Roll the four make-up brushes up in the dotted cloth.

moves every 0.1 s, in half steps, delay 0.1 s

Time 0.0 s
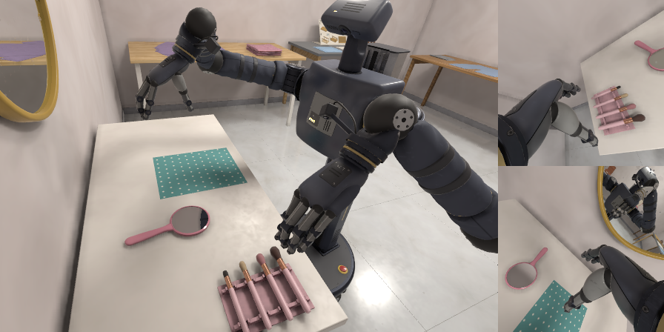C534 R451567411500600500416500446096t515488623i521606624m504606625r487607622l472604602e467554497 L531582335500600500584500554096t515512623i521394624m504394625r487393622l472396602e617579337

hold
B495500495
B482500483
B468501470
R507492511 L505492510 B462501464
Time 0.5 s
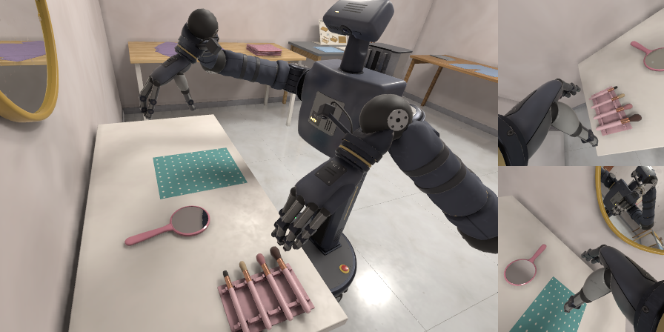C534 R452568418501600501414501448096t515488623i521606624m504606625r487607622l472604602e470554502 L530583339501600501586499552096t515512623i521394624m504394625r487393622l472396602e617579338

R507492511 L506492510 B466501469
B479500481
R493508487 L494508490
hold
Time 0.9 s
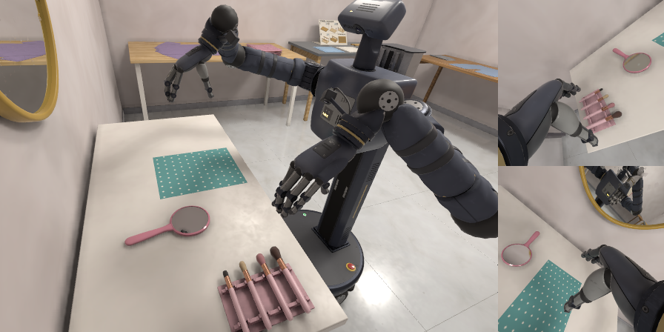C534 R461566438499600499410499455096t515488623i521606624m504606625r487607622l472604602e485554520 L532581352500600500589501545096t515512623i521394624m504394625r487393622l472396602e616579343

R496504496
hold
L506494505
hold
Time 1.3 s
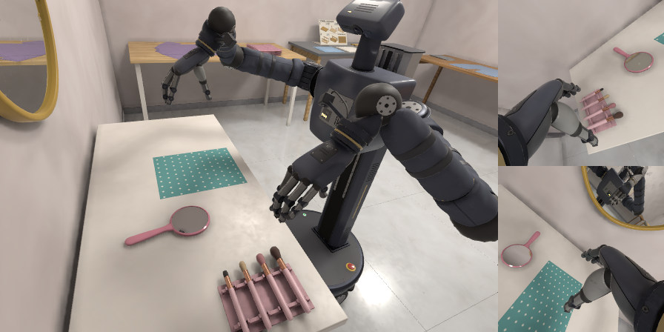C534 R460566436500600500411500455096t515488623i521606624m504606625r487607622l472604602e485554520 L531582351500600500589500545096t515512623i521394624m504394625r487393622l472396602e617579343

hold
hold
hold
hold
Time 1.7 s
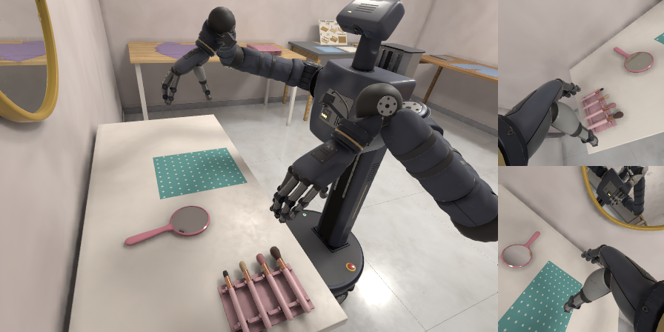C534 R459567436500600500411500455096t515488623i521606624m504606625r487607622l472604602e485554520 L531583351500600500589500545096t515512623i521394624m504394625r487393622l472396602e617579343

hold
Li501500500r500508501l500501501
Li502500500m501500500r500538496l502520507
Li502500500m502500500r502563471l505552499
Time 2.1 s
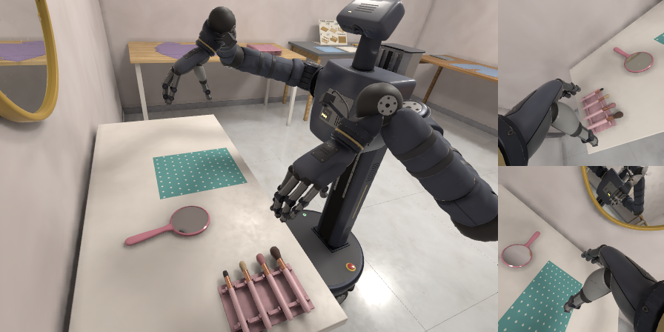C534 R460567436500600500411500455096t515488623i521606624m504606625r487607622l472604602e485554520 L531582351500600500589500545096t515512623i522394624m504394625r488398622l472397603e617579343

Lr502554450l507563471
Lr503528451l505542452
Li501500500r501505472
Ll500500484
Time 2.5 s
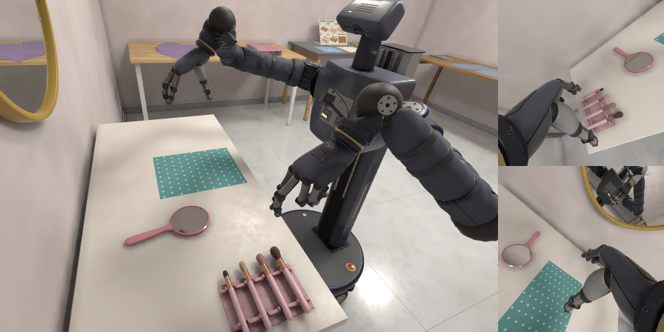C534 R460567436500600500411500455096t515488623i521606624m504606625r487607622l472604602e485554520 L531582351500600500589500545096t515512623i523394624m506394625r490460572l479462570e617579343

Lr500499497l501500498
Rt500508501i500492501m500492500r500492500l500494503 Lr500500499l501500498
R500502500t500512501i500488501m500488500r500488500l500491505 Lr500500499
R500504500t500511501i500487501m500488500r500488500 Ll500500498
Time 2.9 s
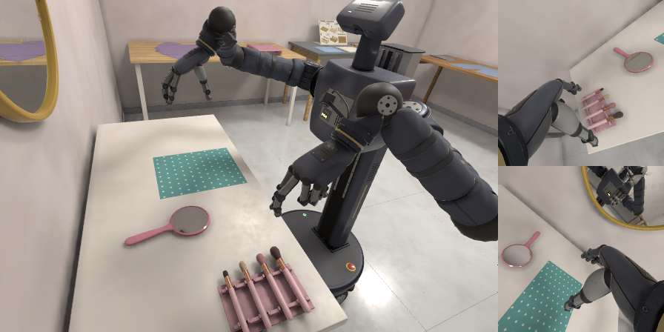C534 R460567436500600500411500455094t515492624i521601625m504602625r488602622l472601604e485554520 L531582351500600500589500545096t515512623i524395624m506394625r490460567l479461562e617579343

Rt500512500i500489500m500488500r500488500l501494503 Ll500500499
Rt500512500i500489500m500488500r500488500l501492503 Ll500500499
Rt500512500i500489500m500488500r500488500l501490502
Rt500512500i500489500m500488500r500488500l500489501
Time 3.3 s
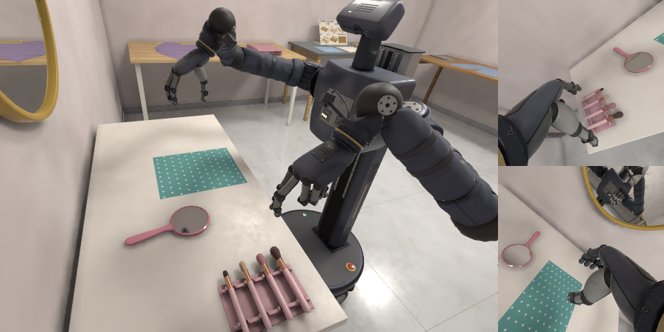C534 R460567436500600500411500455060t515509624i521584626m504584625r488584622l473589609e485554520 L531582351500600500589500545096t515512623i524395624m506394625r490460566l479461560e617579343

Rt500501500i500498500m500496500r500494500l500492500
R503500499498500499500t500508499i500496499m500498499r500495500l500493500
R504504497494500495500t500501500i500496500m500496500r500496500l500496500
R508508493489500490500t500504500l500496500e498506508
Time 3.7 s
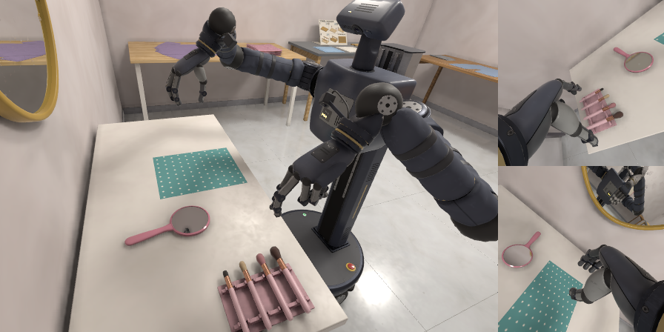C534 R460567435501600499411500455048t515516624i521578625m504579625r488577622l473580609e485554520 L531582351500600500589500545096t515512623i524395624m506394625r490460566l479461560e617579343

R513512491485500486500t500503500i500497500r500498500e498506517
R520512487479502479500t501512498i500495499m500498499e498510521
R525512486476504472500t500502500i500499500m500499500e497514519
R530510484470504467500t500506499i500496499m500497499e496520525
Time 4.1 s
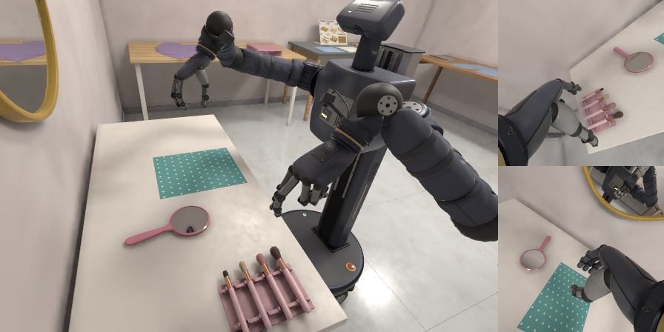C534 R464570432515598486411507456035t516523623i521572625m504574625r488575622l473577609e484556523 L531582351500600500589500545096t515512623i524395624m506394625r490460566l479461560e617579343

R536508482466506461500t499496501i500502500m500500501e497524532
R542502483463508453500i500502500e499524538
R546492485460510446500t500496501e500526540
R546482489457514438500e502528546
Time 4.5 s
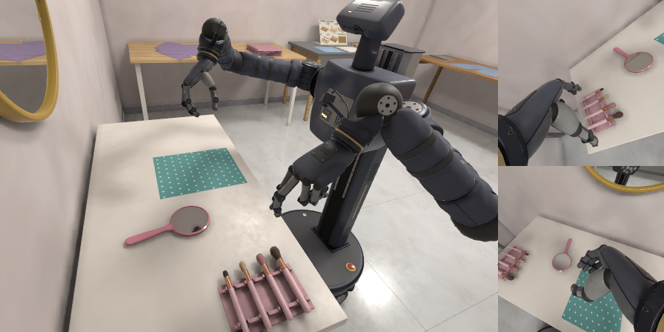C534 R474570427543581460413524456038t515521624i521574625m504574626r488575622l473577609e484561529 L531582351500600500589500545096t515512623i524395624m506394625r490460566l479461560e617579343

R543470495457518429500e504526547
R540458500459520421500e506530550
R532446507458522414500e508532551
R519436516460524406500e512530557
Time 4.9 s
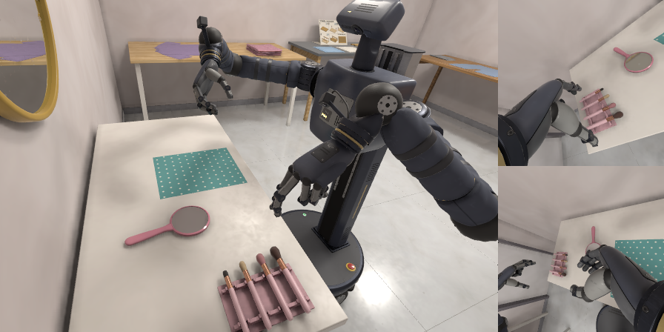C534 R485559426568523430434559455039t515520624i521574625m504574626r488575622l473577609e485568542 L531582351500600500589500545096t515512623i524395624m506394625r490460566l479461560e617579343

R502432528462524398500e515532555
R484430537464524393500e519532556
R466432546464524388500e521524560 Le500502500
R446442554467524383500e524522559
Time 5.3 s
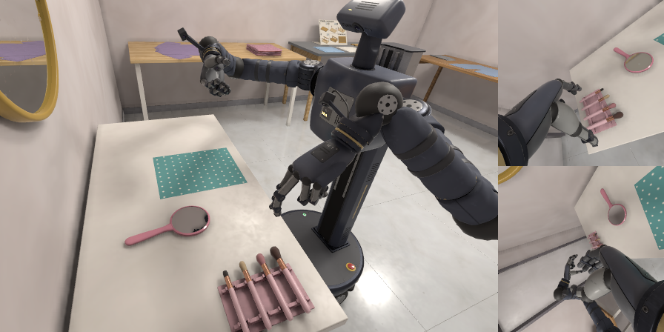C534 R483543431548461422476580445039t515520625i521574625m504574626r488575622l473577609e487573552 L531582351500600500589500545096t515512623i524395624m506394625r490460566l479461560e617578343

R428456563469522379500e529524559
R418474571470522377500e531518558
R412496577471522376500e535514560
R410520578469522375500e535510555
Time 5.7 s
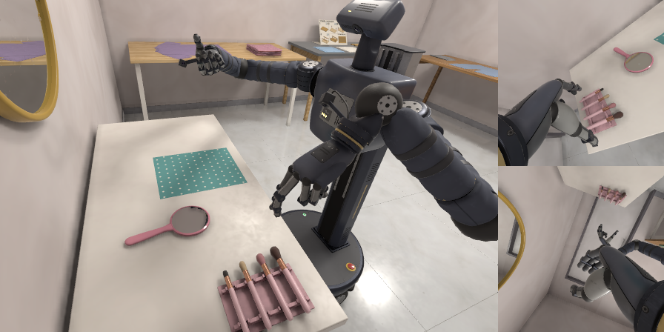C534 R463534446478429433535559427039t515520625i521574625m504574626r488575622l473577609e493577565 L531582351500600500589500545096t515512623i524395624m506394625r490460566l479461560e617579343

R413542580468522377500
R421564581469522379500
R435580581469524384500
R451594580471526387500
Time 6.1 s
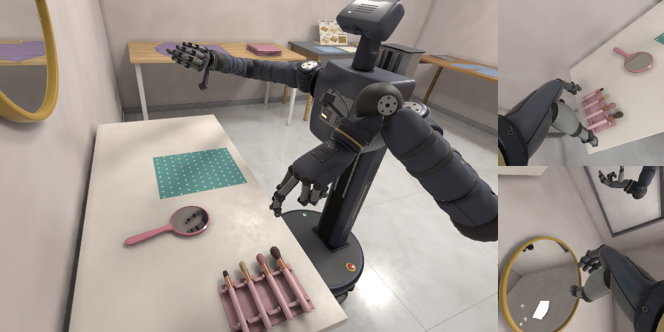C534 R440549467412479458545488411039t515520625i521574625m504574626r488575622l473577609e504579580 L531582351500600500589500545096t515512623i524395624m506394625r490460566l479461560e617579343

R467604580472528390500
R486610578472532394500
R503612575476536401500
R517612573478538406500
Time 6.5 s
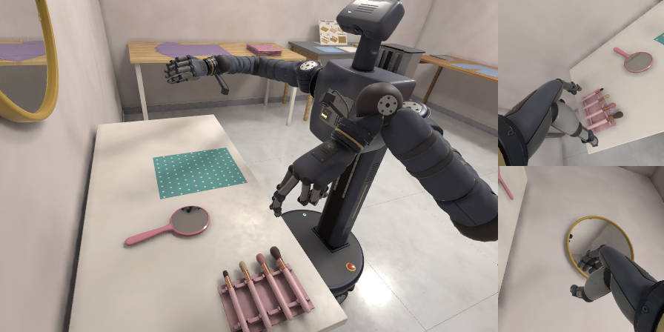C534 R436573483412540475503452412039t515520625i521574625m504574626r488575622l473577609e510577587 L531582351500600500589500545096t515512623i524395624m506394625r490460566l479461560e617579343

R530606569481540412500
R539598564485542419500
R547586562488542427500
R553576556492540436500
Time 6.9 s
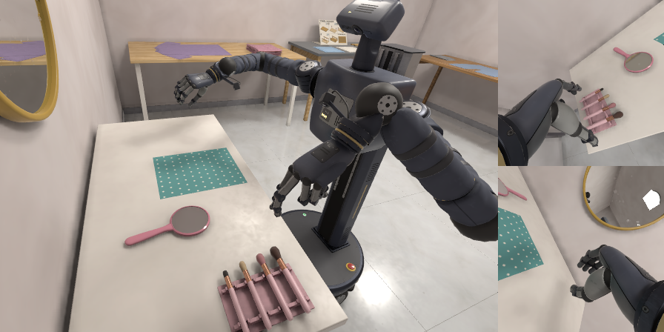C534 R445598499449585489446458427039t515520625i521574625m504574626r488575622l473577609e518574593 L531582351500600500589500545096t515512623i524395624m506394625r490460566l479461560e617579343

R553564551495536444500
R550552543496532451500
R545540536498528459500
R539530529501522467500
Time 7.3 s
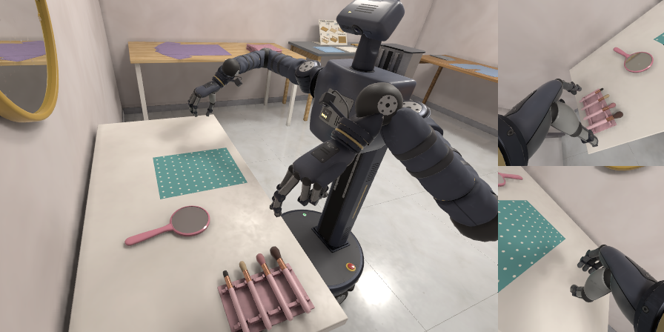C534 R457612510486599493416485448039t515520625i521574625m504574626r488575622l473577609e523570597 L531582351500600500589500545096t515512623i524395624m506394625r490460566l479461560e617579343

R531522522501518476500
R520514514502512483500
R510506507502506492500
hold
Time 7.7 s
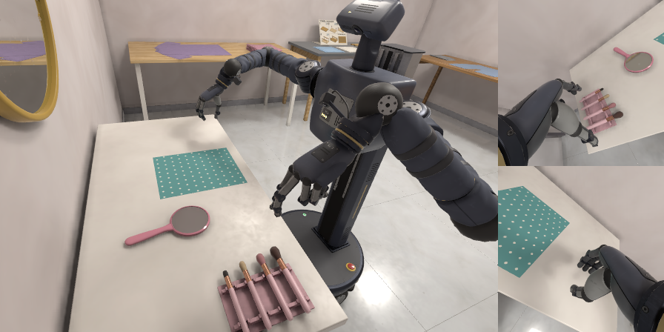C534 R464616515502600495409500458039t515520625i521574625m504574626r488575622l473577609e525568598 L531582351500600500589500545096t515512623i524395624m506394625r490460566l479461560e617579343

hold
L499506497t500498501i500503501m500502500
L496516494t500490501i500513501m500510500
R500500500 L496524491t500489501i500515501m500512500
